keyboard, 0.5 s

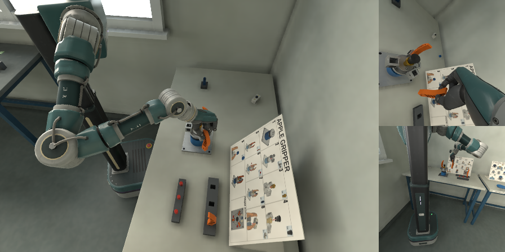R 58 640 452, 19 94 -29, 79 2 61, 5, tips 15 32 124, 16 59 126, 7 45 63, -10 43 56, -22 41 51. Base. Camera 1653, -1 79 61, 100 1 0

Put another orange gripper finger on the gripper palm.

> a9 r14 w65 e15 x5
